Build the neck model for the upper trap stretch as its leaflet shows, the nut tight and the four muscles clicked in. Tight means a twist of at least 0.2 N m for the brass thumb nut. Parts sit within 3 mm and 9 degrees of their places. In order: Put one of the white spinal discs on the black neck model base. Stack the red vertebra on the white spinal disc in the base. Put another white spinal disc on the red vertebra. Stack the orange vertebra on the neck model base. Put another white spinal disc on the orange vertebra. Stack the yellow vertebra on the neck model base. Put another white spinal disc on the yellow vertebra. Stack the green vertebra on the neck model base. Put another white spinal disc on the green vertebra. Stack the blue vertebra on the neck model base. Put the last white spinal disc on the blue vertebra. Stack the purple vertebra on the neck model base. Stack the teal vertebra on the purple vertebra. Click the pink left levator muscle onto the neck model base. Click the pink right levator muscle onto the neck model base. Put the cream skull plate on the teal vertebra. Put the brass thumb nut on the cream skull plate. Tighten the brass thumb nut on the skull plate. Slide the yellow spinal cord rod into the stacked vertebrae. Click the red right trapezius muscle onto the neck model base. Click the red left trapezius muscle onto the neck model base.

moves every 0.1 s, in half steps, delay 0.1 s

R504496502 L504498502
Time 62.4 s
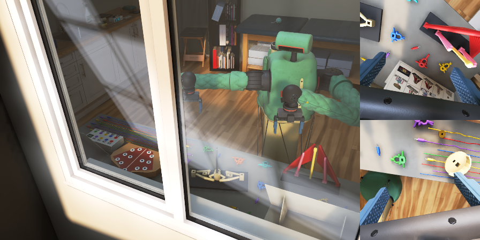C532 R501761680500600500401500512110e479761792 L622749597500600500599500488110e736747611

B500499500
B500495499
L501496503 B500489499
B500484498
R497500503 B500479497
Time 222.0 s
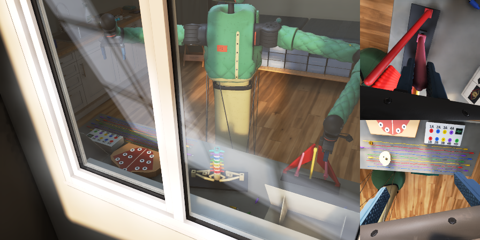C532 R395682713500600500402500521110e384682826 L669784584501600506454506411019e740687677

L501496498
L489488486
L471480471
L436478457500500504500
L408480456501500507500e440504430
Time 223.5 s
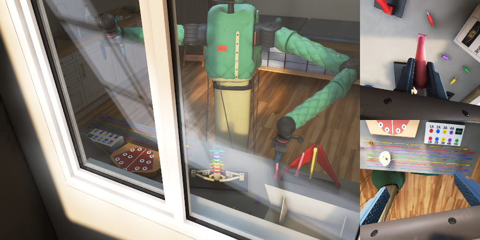C532 R395682713500600500402500521110e384682826 L604781584491599508470505405019e710693649

L383484530500490496500e409504445
L379486533499490493500e400508445
L386494533500490491500e394512449
L386504533500492491500e390512452
L399516528499496493500e398512459
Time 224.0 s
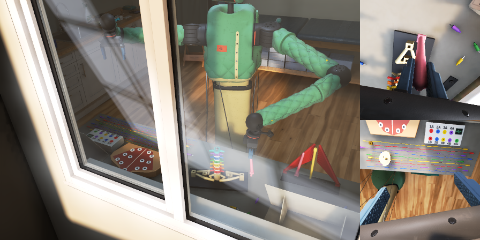C532 R395682713500600500402500521110e384682826 L572778591496600507480506402019e688694636

L413522522498500495500
L440522512
L464520507
L487510505
L498502504
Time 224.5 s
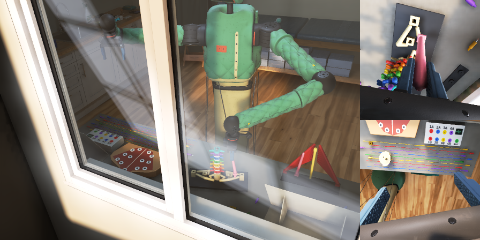C532 R395682712500600500402500521110e384682826 L552784595500600507482507402019e670698629

hold
hold
Re498484495 L497498512
L493500521
L493500521
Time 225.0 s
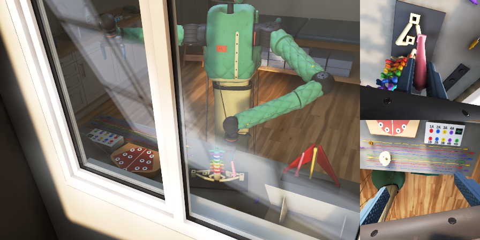C532 R395682713500600500402500521110e384681826 L551785596500600507482506402019e669698629

L498500514
L499496511
L499498511
L499500511
L499498511
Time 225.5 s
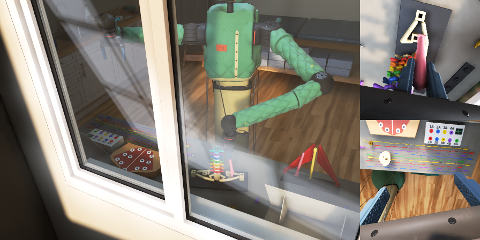C532 R395682713500600500402500521110e384681827 L549785600500600507481506402019e668698629

L499498513
L499498513
L497498512
L498498510
L499498511
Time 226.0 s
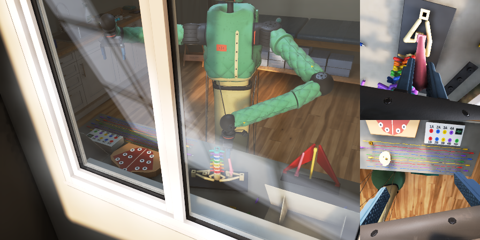C532 R395682713500600500402500521110e384681827 L548786603500600507481506402019e668699629

L499500511
L500504509
L499506506
L501508503
L504508502
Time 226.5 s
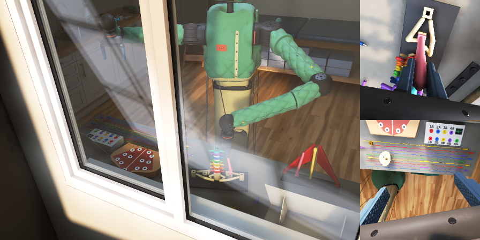C532 R395682713500600500402500521110e384681827 L547787605500600507482506402019e667700629

hold
hold
hold
hold
L502506501
L502516501
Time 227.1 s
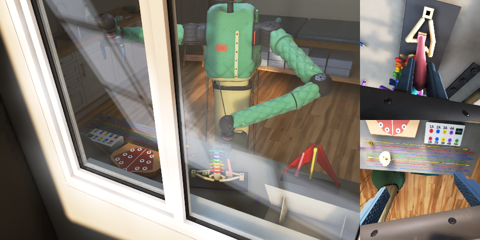C532 R395682713500600500402500521110e384681827 L547788605500600507482506402019e667700629

L502518501498500499500
L501516503
L502512501
L504506502e482504496
L504502502e486498496
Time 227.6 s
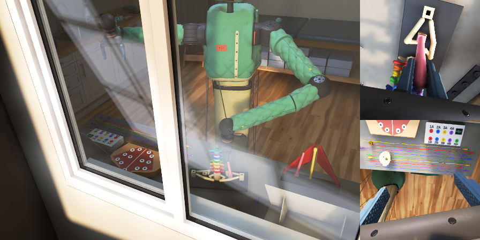C532 R395682713500600500402500521110e384681827 L547793605500600506482506402019e666703630

hold
L502504501
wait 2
L502500501
L502496501
hold
L502494501
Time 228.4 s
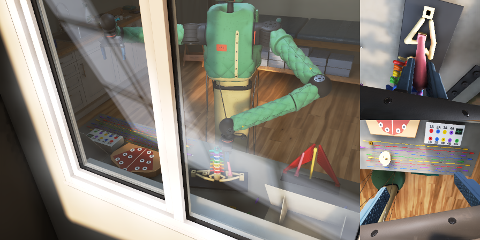C532 R395682712500600500402500521110e384681826 L547793605500600506482506402019e666702629

hold
hold
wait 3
L502494501500500500515
L502494501500500500514
hold
